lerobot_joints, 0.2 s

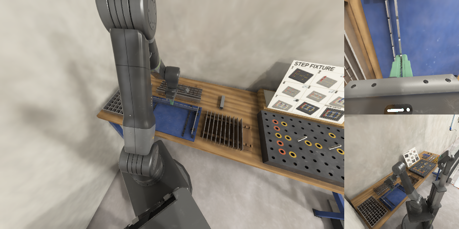R joints 40 35 101 2 43 98, 342 -314 67, 2 2 -100, -65 76 0, 2. Torso joints 480. Base. Head -32 54. Camera -107 -40 659, 50 -30 -81, -52 -85 0
{"j1.pos": 40.0, "j2.pos": 35.1, "j3.pos": 101.4, "j4.pos": 2.2, "j5.pos": 43.1, "j6.pos": 98.3, "grip.pos": 2, "t1.pos": 480.0, "forward.pos": 0.0, "left.pos": 0.0, "turn_left.pos": 0.0, "pan.pos": -31.6, "tilt.pos": 54.3}

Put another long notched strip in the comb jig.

{"j1.pos": 39.7, "j2.pos": 35.0, "j3.pos": 103.0, "j4.pos": 2.2, "j5.pos": 41.9, "j6.pos": 98.5, "grip.pos": 0, "t1.pos": 480.0, "forward.pos": 0.1, "left.pos": 0.1, "turn_left.pos": 0.0, "pan.pos": -31.6, "tilt.pos": 54.3}
